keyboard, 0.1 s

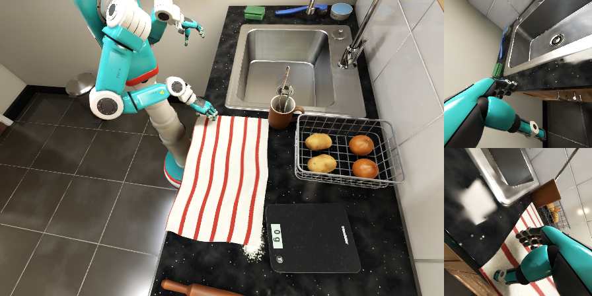R -113 608 468, 2 100 -9, 99 -3 -16, 53, tips 10 -1 82, 14 62 83, 2 62 82, -8 62 80, -18 61 71. L -155 496 756, 0 100 0, -82 0 -58, 63, tips 10 8 81, 14 -69 82, 3 -70 83, -8 -70 80, -19 -69 68. Camera 625, -8 88 47, 100 9 0

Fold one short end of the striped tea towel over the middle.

R> f2
